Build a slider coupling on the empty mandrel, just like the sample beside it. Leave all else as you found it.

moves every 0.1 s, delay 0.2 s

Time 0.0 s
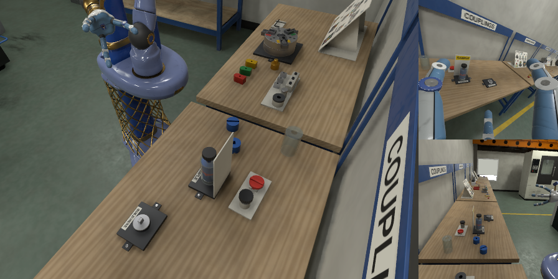C549 R419603443545512412412520458142t500418647i571541647m429541647e436568559

hold
R500497500
R500491500e500492500
R500484500e500482499
R500478500e500478500
R500474500e501480502
R500476500e500480501
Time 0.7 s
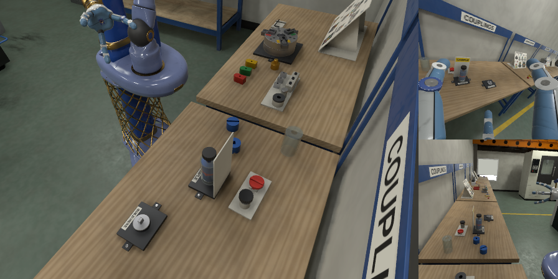C549 R418598443545512412412520458142t500418647i571541647m429541647e436564559

R500479500e500479500
R500479500e500479500
R500478500e500479500
R500479500e500479500
R500483500e499479498
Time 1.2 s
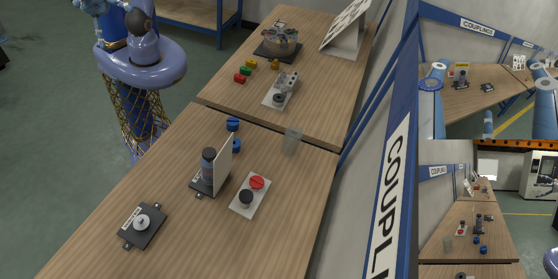C549 R419585443545512412412520458142t500418647i571541647m429541647e436553560

R500490500e498482497
hold
hold
hold
hold
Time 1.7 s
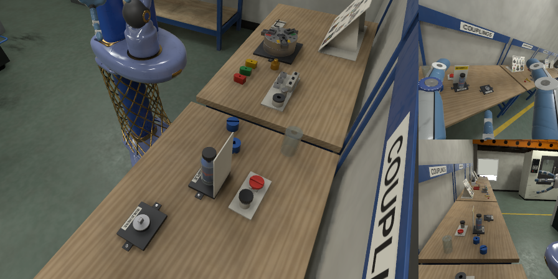C549 R419579443545512412412520457142t500418647i571541647m429541647e436543559

hold
hold
Re507500495
hold
hold
hold
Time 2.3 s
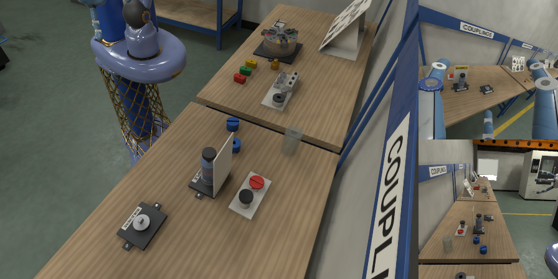C549 R418579443545512412412520457142t500418647i571541647m429541647e437544559

hold
B503497500
B508489500
B514480500
R499501497 B521472500
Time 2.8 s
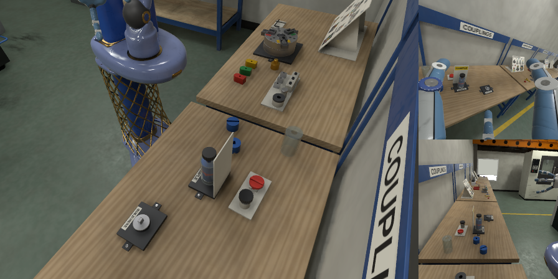C549 R419579442545512412412520457142t500418647i571541647m429541647e437544557

B527465500
B531458500
B535453500
B537450500
B539447500
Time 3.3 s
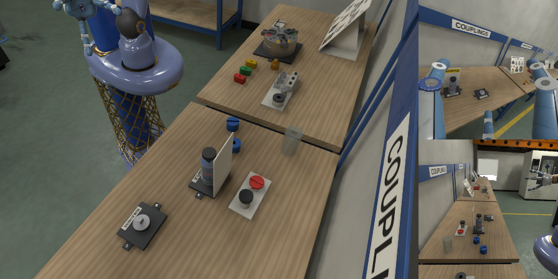C549 R417579422545512412412520458142t500418647i571541647m429541647e435544537

B539447500
B539449500
B537451499
B533456499
B528462500
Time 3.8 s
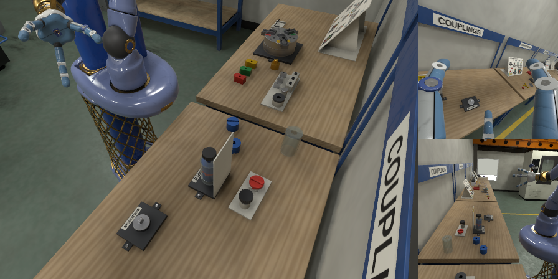C549 R413579386545512412412520458142t500418647i571541647m429541647e431544502

B523469500
B517477500
B511486500
hold
hold
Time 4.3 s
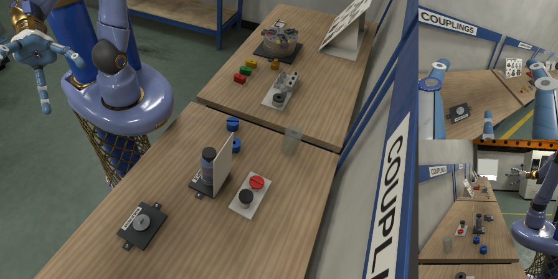C549 R410579361545513412412520458142t500418647i571541647m429541647e429544478

hold
hold
hold
hold
R507495502t500503500i497499500m503498500
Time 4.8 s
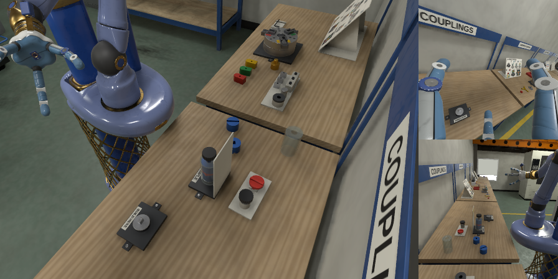C549 R410579361545512412412520458142t500418647i571541647m429541647e429544476

R514490504500499501500t500509500i493496500m507496500
R523487508500497504500t500512500i490494500m510494500
R530487511500494507500t500511500i491494500m509495500
R538490514500490511500t500508500i491495500m509495500
R544495517500485515500t500506500i491495500m509495500e509512517
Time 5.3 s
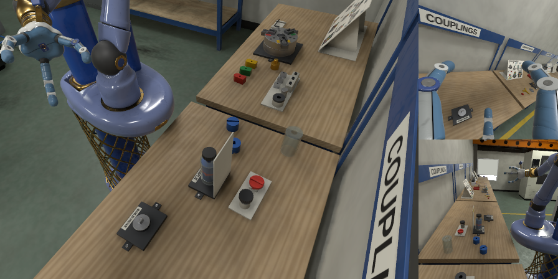C549 R418575364547514413412516455128t500428647i562536647m438536647e432547482

R545501518499482518500t500505500i491495500m509495500e505509513
R544507519499481519500t500505500i491495500m509495500e499507511
R542511520498480519500t500506500i491495500m509495500e501505507
R541514521497479518500t500507500i497498500m503498500e501504505
R539517520496479517500t500508500i497498500m504498500e502503502
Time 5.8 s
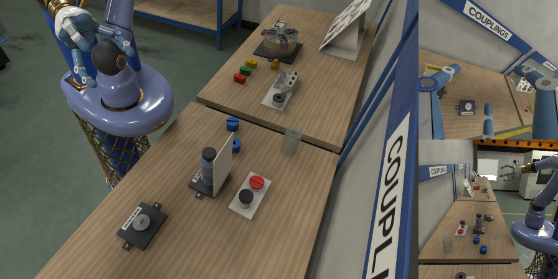C549 R442576374563531429428490432102t500438647i550529647m450529647e436553492

R536519521495478517500t500508500i497498500m503498500e500501502
R535521521495478516500t500499500i495497500m505497500e501501501
R534523522494477516500t500498500i499499500m501499500e501501500
R532524521494477515500t500502500i499500500m501500500e502500499
R531525521494477514500e500499499
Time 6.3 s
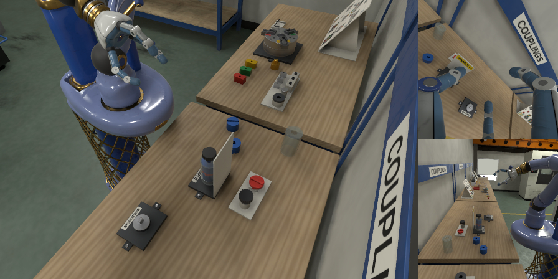C549 R463587386573548452466465413087t500446647i544525647m457525647e438556494

R530525521493477514500e500499499
R529526522492477513500i496498499m503498499e501499499
R527527522492477512500t500505499i492495499m508495499e502499498
R525528522492476512500t500501500i501500500m499500500e499498497
R524528522492476511500e502498496
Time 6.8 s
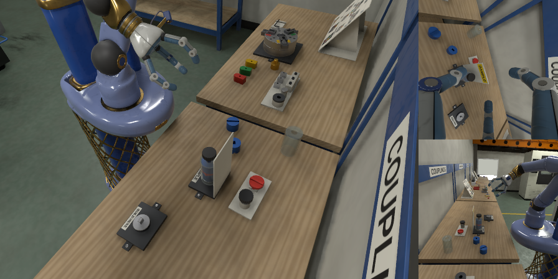C549 R479600397574562473510450414084t500449647i543525647m457525647e439557495

R523528522492477511500t500498500e503498496
R523529521492477510500e501496495
R522529522492476510500e499495493
R520529521492476509500e500495492
R519530521492476508500e502495491
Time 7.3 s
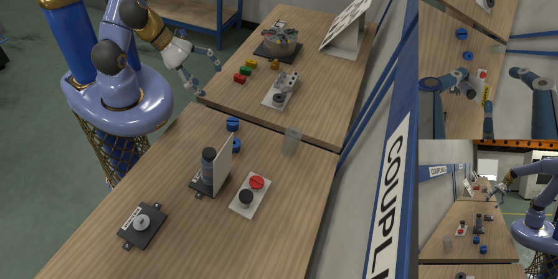C549 R493618411565576495559446441084t500449647i544525647m457525647e440556493

R519530521491475508500e504496491
R517530521491475508500e506497491
R516531521492476507500e509499492
R516532521492476507500e512502493
R515533521492475507500e515505496
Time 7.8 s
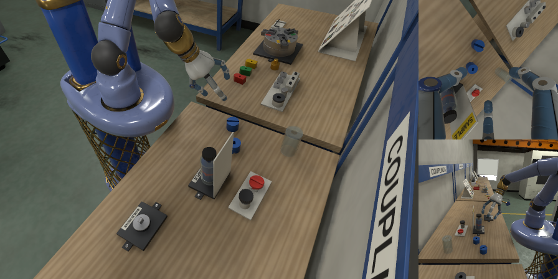C549 R503636424550586509586451484085t500449647i544525647m456525647e441554489

R513533520492476506500e518508499
R512534520493479505500e519512502
R511535519494482504500e519515505
R508533515496487503500
R505527511498493502500
